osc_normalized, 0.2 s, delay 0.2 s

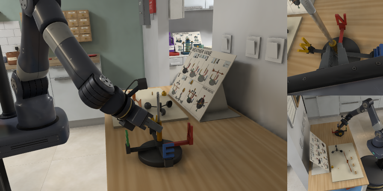R 403 -419 101, 75 9 -65, 12 -99 1, 14. Base. Camera 133 -980 399, 37 88 -30, 91 -40 -5

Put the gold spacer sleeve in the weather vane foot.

[0.000, -0.002, -0.002, 0.000, 0.000, 0.000, 0.45, 0.000, 0.000, 0.000]
